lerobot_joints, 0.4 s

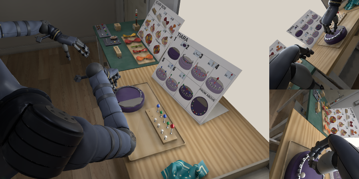R joints 37 0 -58 91 -1 -77 19, 541 88 85, 27 -22 -94, 79 61 9, 5, tips 15 37 123, 23 57 125, 7 57 125, -10 41 60, -21 40 54. L joints 58 69 -72 75 142 -57 -86, 547 366 145, 15 -31 -94, -41 84 -35, 96, tips 15 12 123, 21 -106 124, 4 -106 125, -13 -107 122, -28 -104 102. Torso joints 771. Base. Camera 7 -477 738, 59 47 -66, 63 -78 1
{"right_j1.pos": 36.5, "right_j2.pos": 0.2, "right_j3.pos": -58.4, "right_j4.pos": 91.4, "right_j5.pos": -1.2, "right_j6.pos": -77.4, "right_j7.pos": 18.7, "right_grip.pos": 6, "right_thumb_x.pos": 15.0, "right_thumb_y.pos": 36.8, "right_thumb_z.pos": 123.5, "right_index_x.pos": 23.3, "right_index_y.pos": 57.1, "right_index_z.pos": 125.2, "right_middle_x.pos": 6.6, "right_middle_y.pos": 57.4, "right_middle_z.pos": 124.6, "right_ring_x.pos": -9.8, "right_ring_y.pos": 41.1, "right_ring_z.pos": 59.7, "right_little_x.pos": -21.3, "right_little_y.pos": 39.9, "right_little_z.pos": 54.2, "left_j1.pos": 58.2, "left_j2.pos": 69.1, "left_j3.pos": -71.8, "left_j4.pos": 74.7, "left_j5.pos": 142.2, "left_j6.pos": -57.0, "left_j7.pos": -85.7, "left_grip.pos": 100, "left_thumb_x.pos": 15.0, "left_thumb_y.pos": 12.0, "left_thumb_z.pos": 123.1, "left_index_x.pos": 21.1, "left_index_y.pos": -105.7, "left_index_z.pos": 124.2, "left_middle_x.pos": 4.0, "left_middle_y.pos": -106.2, "left_middle_z.pos": 125.3, "left_ring_x.pos": -12.6, "left_ring_y.pos": -106.9, "left_ring_z.pos": 121.5, "left_little_x.pos": -28.2, "left_little_y.pos": -104.4, "left_little_z.pos": 102.2, "t1.pos": 771.3, "forward.pos": 0.0, "left.pos": 0.0, "turn_left.pos": 0.0}

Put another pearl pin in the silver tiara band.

{"right_j1.pos": 35.3, "right_j2.pos": 1.1, "right_j3.pos": -58.2, "right_j4.pos": 91.7, "right_j5.pos": -1.7, "right_j6.pos": -74.9, "right_j7.pos": 19.6, "right_grip.pos": 0, "right_thumb_x.pos": 15.2, "right_thumb_y.pos": 40.6, "right_thumb_z.pos": 122.2, "right_index_x.pos": 22.8, "right_index_y.pos": 54.9, "right_index_z.pos": 124.5, "right_middle_x.pos": 6.6, "right_middle_y.pos": 56.2, "right_middle_z.pos": 124.0, "right_ring_x.pos": -9.9, "right_ring_y.pos": 41.2, "right_ring_z.pos": 59.5, "right_little_x.pos": -21.1, "right_little_y.pos": 39.2, "right_little_z.pos": 55.1, "left_j1.pos": 58.2, "left_j2.pos": 69.0, "left_j3.pos": -71.7, "left_j4.pos": 74.7, "left_j5.pos": 142.3, "left_j6.pos": -57.0, "left_j7.pos": -85.7, "left_grip.pos": 100, "left_thumb_x.pos": 15.0, "left_thumb_y.pos": 11.9, "left_thumb_z.pos": 123.1, "left_index_x.pos": 21.1, "left_index_y.pos": -105.6, "left_index_z.pos": 124.2, "left_middle_x.pos": 4.0, "left_middle_y.pos": -106.2, "left_middle_z.pos": 125.3, "left_ring_x.pos": -12.6, "left_ring_y.pos": -106.9, "left_ring_z.pos": 121.5, "left_little_x.pos": -28.2, "left_little_y.pos": -104.3, "left_little_z.pos": 102.2, "t1.pos": 771.4, "forward.pos": 0.0, "left.pos": 0.0, "turn_left.pos": 0.0}
